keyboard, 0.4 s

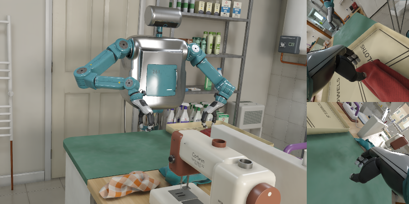R -6 460 1508, 0 100 0, 67 0 -74, 36, tips 15 22 124, 21 72 126, 4 72 126. L 344 485 1725, 4 100 3, 84 -5 54, 40, tips 15 -19 124, 21 -74 125, 4 -75 125. Base. Camera 1417, 2 21 98, 100 -7 0

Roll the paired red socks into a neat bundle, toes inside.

R> x1 L> d27 r6 w25 k1 q4 j1 x1
